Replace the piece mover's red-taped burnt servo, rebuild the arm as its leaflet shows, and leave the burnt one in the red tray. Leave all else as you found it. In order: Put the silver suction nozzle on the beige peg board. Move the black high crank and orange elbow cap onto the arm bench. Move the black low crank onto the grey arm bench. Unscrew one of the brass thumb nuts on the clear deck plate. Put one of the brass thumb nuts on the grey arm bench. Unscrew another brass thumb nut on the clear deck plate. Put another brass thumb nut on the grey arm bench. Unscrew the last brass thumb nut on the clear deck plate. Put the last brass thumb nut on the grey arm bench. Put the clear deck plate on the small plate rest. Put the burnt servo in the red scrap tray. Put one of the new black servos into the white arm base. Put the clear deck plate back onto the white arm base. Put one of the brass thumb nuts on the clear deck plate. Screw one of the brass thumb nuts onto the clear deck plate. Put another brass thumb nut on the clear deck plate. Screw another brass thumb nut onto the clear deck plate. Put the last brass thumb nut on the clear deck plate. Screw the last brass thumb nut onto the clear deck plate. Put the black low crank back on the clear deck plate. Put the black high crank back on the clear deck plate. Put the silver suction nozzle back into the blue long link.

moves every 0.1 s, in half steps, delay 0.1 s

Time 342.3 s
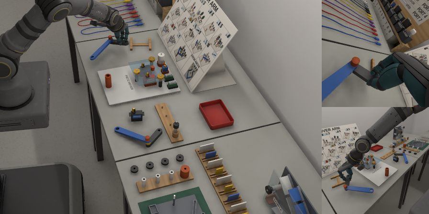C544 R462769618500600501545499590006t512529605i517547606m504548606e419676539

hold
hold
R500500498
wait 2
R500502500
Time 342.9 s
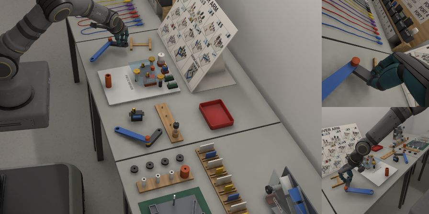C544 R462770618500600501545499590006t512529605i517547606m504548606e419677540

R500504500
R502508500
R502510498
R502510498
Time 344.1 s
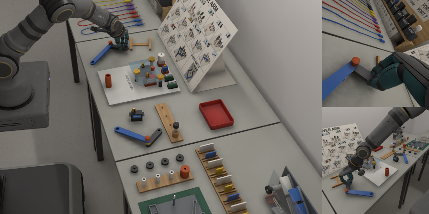C544 R462775619500600501545499589006t512529605i517547606m504548606e421679541

R500512500
R500512500
R500512500t504521492i500485494m499494498
R502512498
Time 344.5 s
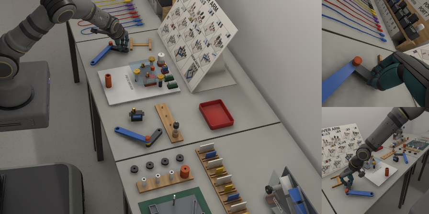C544 R462777619500600501545500590006t511529605i517547606m504548606e421680542

R500512498
R500510498i499487494
hold
R500498498
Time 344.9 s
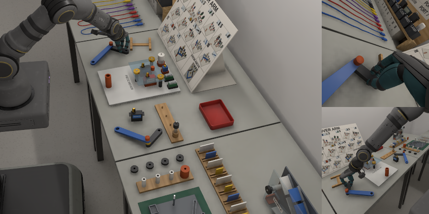C544 R462778619500600501545499589006t512529605i519546606m502549606e422681543

hold
hold
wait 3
Rt502512496i499493498m501497499
Rt500501500i500499500m500499500
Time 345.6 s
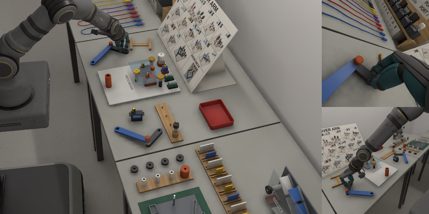C544 R462778619500600501545500589007t512529605i519546606m502549606e422681543

Rt500499500i500501500m500501500
Rt500498500i500501500m499502500
Rt500499499i500502499m500503499
Rt500498500i500503500m500503500
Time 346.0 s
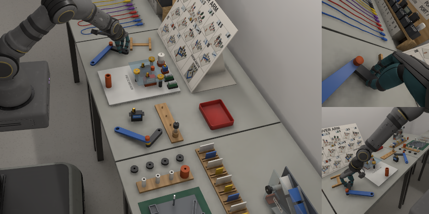C544 R462778619500600501545500590011t512526605i519548606m502550606e422680543

Rt500493499i500510499m500508499
Rt501489500i499514500m501512500
Rt501490500i499513500m501512499
hold
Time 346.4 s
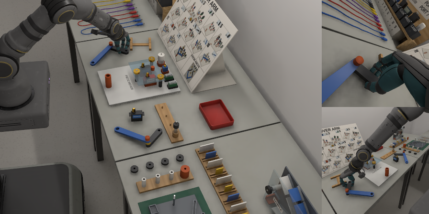C544 R462778619500600501545500590032t513517605i518561606m503561606e422680543

hold
Rt500499500m500501500
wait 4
R500488500
R500474500
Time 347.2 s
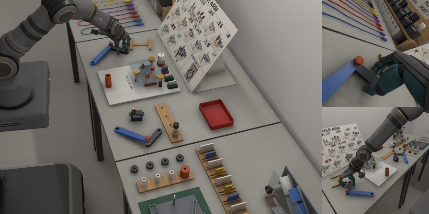C544 R462778619500600501545500590038t513514605i518564606m503565605e422680543

R500458500
R500450498
R500444498
R500446498
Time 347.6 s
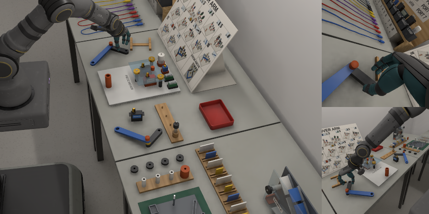C544 R462771619500600501545500590038t513514605i518564606m503565605e420678540

R502458498
hold
hold
hold
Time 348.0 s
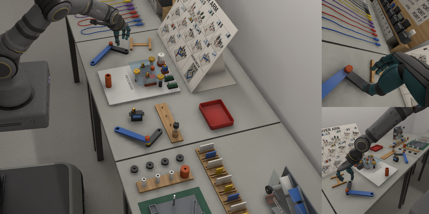C544 R462766619500600501545500589038t513514605i518564606m503565605e418676539

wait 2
Rt500498500i499504500m500496498
Rt500490501i498512501m501483489
Rt500481500i496520500m501476476
Rt500478499i495521498m502477464
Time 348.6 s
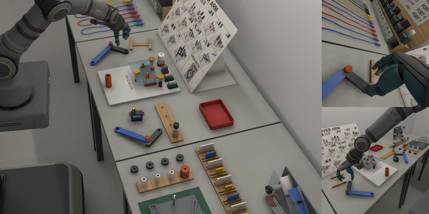C544 R462766619500600501545500589041t513509605i517571606m504555600e418676539

Rt500483498m501488469
Ri498506498m501495483
Rm500498494
Rm500499496
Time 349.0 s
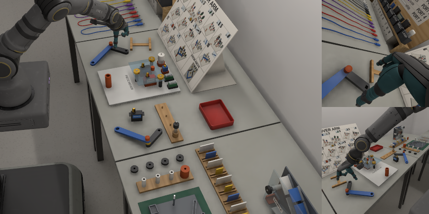C544 R462766619500600501545500589060t513490603i513589604m505536566e418676539

R504496496500498500500t500507501i500497501m500500497
R524478480498486500500t500513501i500492501
R548454460498474500500t500516501i500489501
R570434440500462500500t500513500i500488500
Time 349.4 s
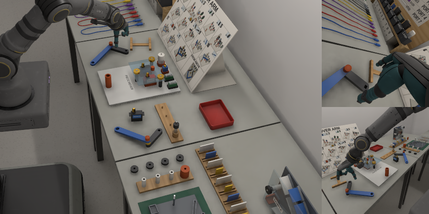C544 R463765618500600500542500591049t513498604i513583605m505536563e419676538

R578428432502458500500t500512500i500488500
R576446430502456500500t500507500i500488500
R570468432502456500500t500505500i500494500
R566490436500454500500t500501500i500499500
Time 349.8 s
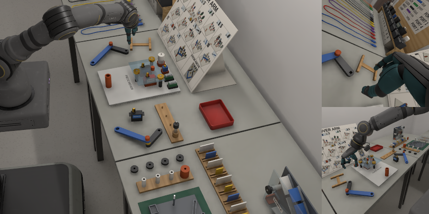C544 R474756608500600500521500598029t513511604i513569605m505536563e426683524

R564500436500454500500t500505500i500497500m500500499
R562504436500456500500t500500501i500498500m500500499
R564504434500456502500t500503500i500495500
R564504436500456502500t500499500i500499500m500500501
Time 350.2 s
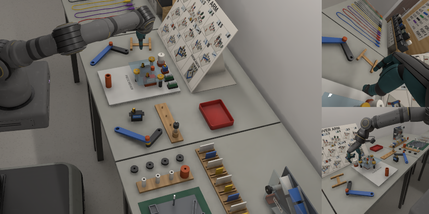C544 R484755599500600500498500600026t513513605i513566605m505536562e432693519

R560506440500458500500m500500501
R544506456500468500500i500501500
Ri500501500
hold
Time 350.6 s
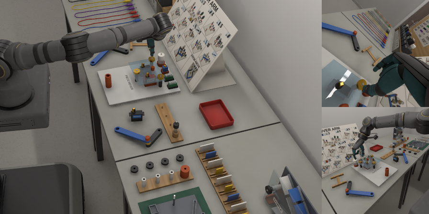C544 R493756590500600500477499597026t513513605i513565605m505536563e436703522

hold
R500498498
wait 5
R498498500
hold
hold
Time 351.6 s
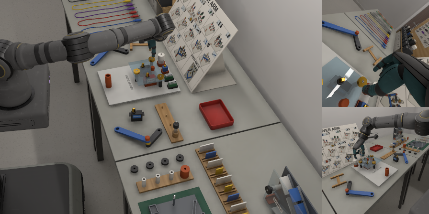C544 R493756589500600500475500597026t513513605i513566605m505536563e437705524

R500498498
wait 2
R500502498
R500506498
R500510498
R502512498
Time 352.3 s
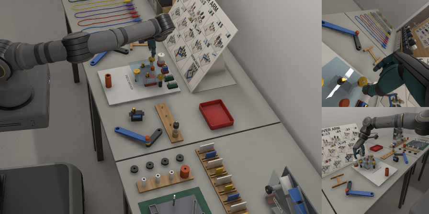C544 R493757589500600500475500597026t513513605i513566605m505536563e437705523

R502514498
R502514498
R502514498
R500516498
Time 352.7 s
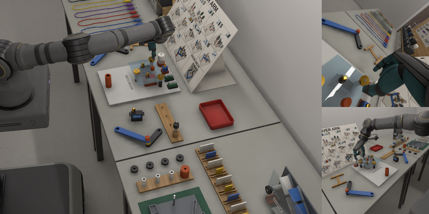C544 R494759589500600500475500597026t513513605i513566605m505536563e437706523

R500516498
R500516500
R500516498
R500516500
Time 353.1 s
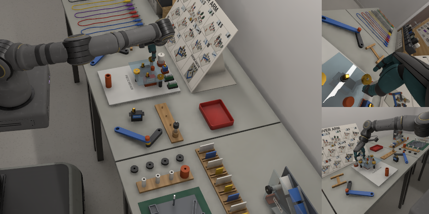C544 R494761589500600500475500597026t513513605i513566605m505536563e437707523

R502516498
R502514500
R502512500
R500510500
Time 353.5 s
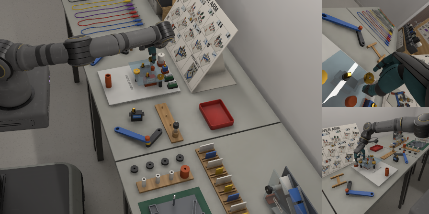C544 R494764589500600500475500597026t513513605i513566605m505536563e437708523

R500510498
R500510498
R500510498
hold
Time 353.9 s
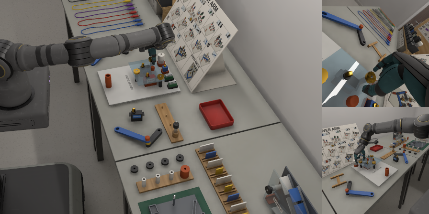C544 R494765589500600500475500597026t513513605i513566605m505536563e438709523

hold
hold
Rt500505500i500496500
Ri500495500
Rt500505500
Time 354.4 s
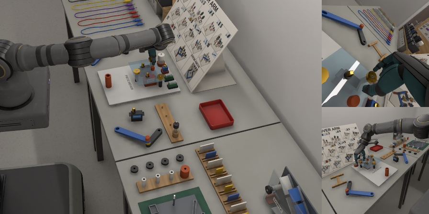C544 R494766589500600500475500597024t513514605i513564605m505536563e438709523

Rt500505500i500495500
Rt500504500i500495500
Rt500504500
R500500500t500504500i499495500
Rt500505500i499495500
R500500500t500506500i499499500
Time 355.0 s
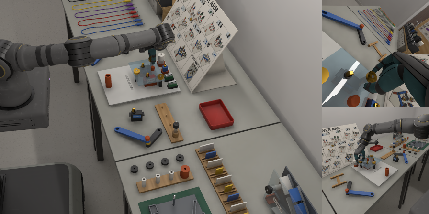C544 R494766589500600500475500597017t513519605i514560606m506536562e438709523

Rt500506500
Rt500506499
Rt500506499
R500500500t500503499i499497499
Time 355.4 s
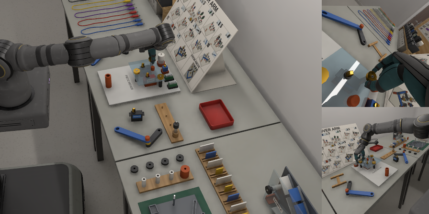C544 R494766589500600500475500597012t513524605i514559605m506536562e438709523

Rt500506498i500492498m500501499
Rt500509498i500489498m500500497
hold
R500498498m500500497
Rm500500497
hold
Rm499500497
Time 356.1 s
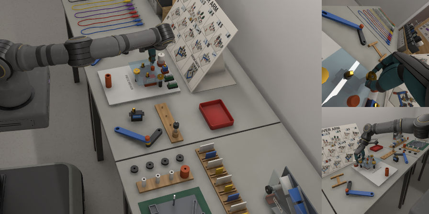C544 R494766589500600500475500597011t513524605i513558606m506537558e438709523

hold
Rt500507498i501493498m500500497
Rt500505499i501496499m500501498
Rt500504499m500501500
hold
Rm500500502
hold
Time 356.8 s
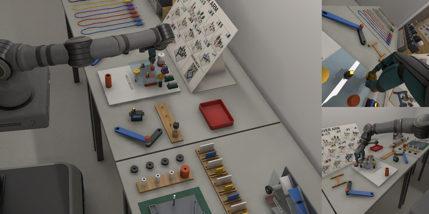C544 R494766589500600500475500597011t513524605i513559606m505537556e438709523

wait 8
Rt500503499i500497499
Rt500501500i500499500
Rt500499500i500501500
Rt500498500i500502500
Rt500498500i500502500
Rt500497500i500503500
Rt500495500i500502500m500500501
Rt500496500i500499500m500500503
Rm500500504
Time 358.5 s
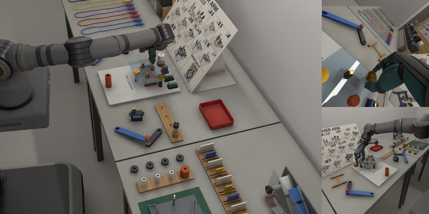C544 R494766589500600500475500597017t513521605i513563606m505537556e438709523

Rm500500504
Rm500500503
hold
hold
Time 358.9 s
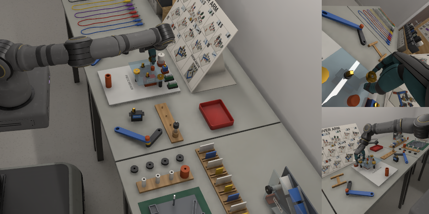C544 R494766589500600500475500597018t513518605i513561606m505537561e438709523

Rm500500501
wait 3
R500500500500508500500
R500498500500528500500
R500498500500548500500
R500498498500564500500
R498498498500574500500
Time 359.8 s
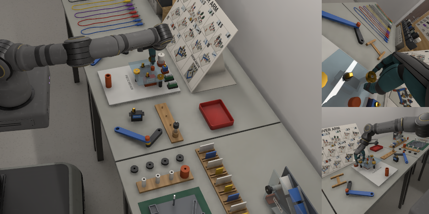C544 R494766589500600500489500599018t513518605i513561606m505537562e436704519

R498500498500580500500
R498500498502584500500
R498500498502586500500
R500500498502584500500
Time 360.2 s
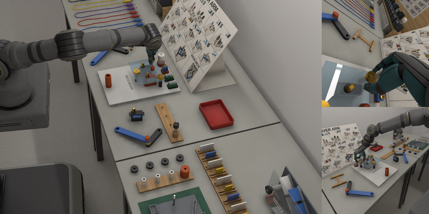C544 R494766589500600499525501597018t513518605i513561606m505537562e432696516

R500500498500584500500
R500498498500576500500
R500498498500566498500
R502498498502556498500
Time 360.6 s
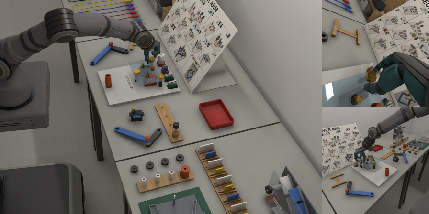C544 R494766589499600500564501577019t512518605i513561606m506537562e425682524

R502498500500550498500
R502498500500548500500
R500498500500548500500
R500498500500548500500
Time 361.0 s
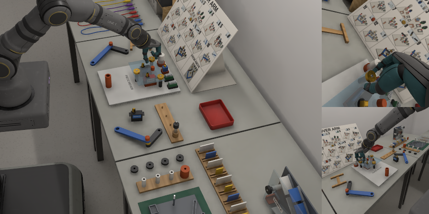C544 R494766589499600500585500553019t512518605i513561606m506537562e418675538

R500498500500546498500
R500498500500546498500
R502498500500546498500
R502498500498546500500
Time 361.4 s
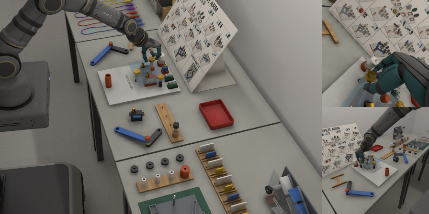C544 R494766589500600501594500533019t512518605i513561606m506537562e413674547

R502498500498550500500
R500500500498560500500
R500498500500572500500
R500498500500576498500
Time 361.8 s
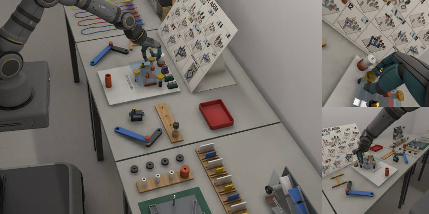C544 R494766589499600501600501508019t513518605i513561606m505537562e408675557

R502498500500558498500
hold
hold
hold
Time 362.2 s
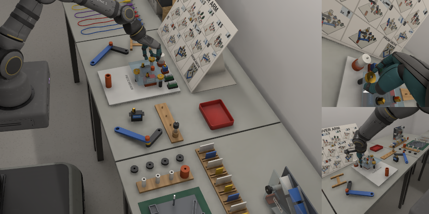C544 R494766589500600501597500474019t513518605i513561606m505537562e405680566

hold
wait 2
Rt500504500i500496500
Rt500506500i500494500
Ri500494500
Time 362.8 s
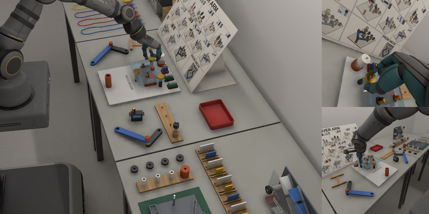C544 R494766589500600501596500473016t513519605i513559606m505537562e405680566

Rt500503500i500494500
Rt500500499i499493500
hold
Rt500504499i500495498
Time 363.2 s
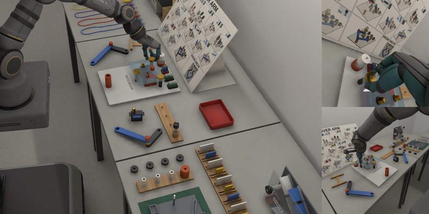C544 R494766589500600501596500473013t513521605i513555607m506537562e405680566

Rt501509499i501492497m499500499
Rt501511498i501490496m499500497
hold
Rm500500497
Rm500500497
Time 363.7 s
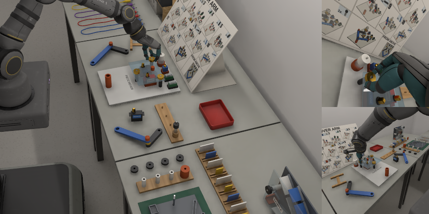C544 R494766589500600501596500473012t513522605i513554605m505537560e405680566

hold
hold
Rm500500497
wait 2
Rm500500498
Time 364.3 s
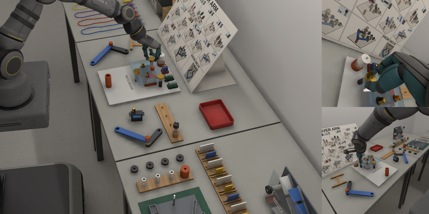C544 R494766589500600501596500473011t513522605i513554605m505537555e405680566

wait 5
R500498498500498500500
R500498498500486500500
R500498498500474500500
R500498498500462500500
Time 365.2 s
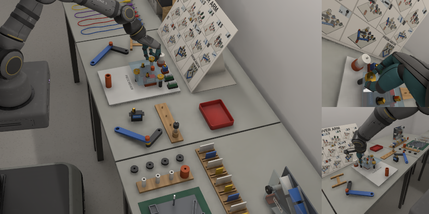C544 R494766589500600500597500476012t513522605i513554605m505537553e405680566

R500498498500458500500
R500498498500456500500
R500498498500456500500
R500498498500456500500t497509498m500501499
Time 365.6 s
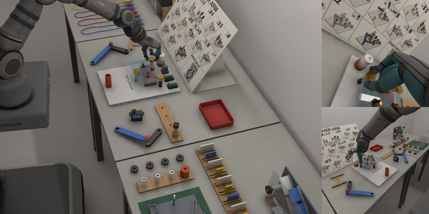C544 R494766589500600500600500497012t516522605i512555605m505537553e406677562

R500498500500456500500
R500498500502456500500
R500498500502456500500
R500498500502456500500
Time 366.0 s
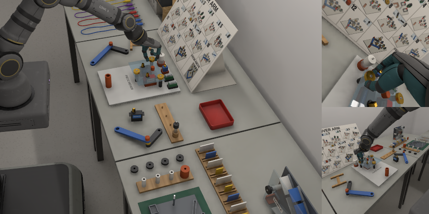C544 R494766588500600500598500520011t514523604i512555605m505538553e410675554

R500498500502456500500
R500498500502456500500
R500498500500456500500
R500498500500504500500
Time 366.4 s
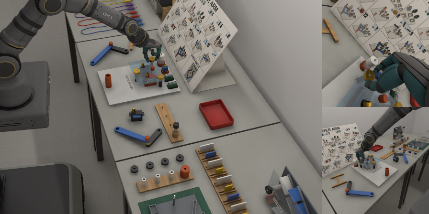C544 R494766588500600500591500542010t513524604i512555605m505538553e415674545

hold
R496498504t500505499
hold
Rt503505499
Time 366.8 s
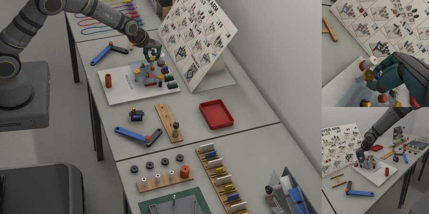C544 R495766588500600500592500538008t510525604i513553605m505538552e415674545

R500498500500500500500t502504499i501493498
Rt501502500i501497500
Rt500499500i500501500
Rt500499500
Rt500498500i500502500
Rt500498500i500502500
Rt500495500i500505500m500500501
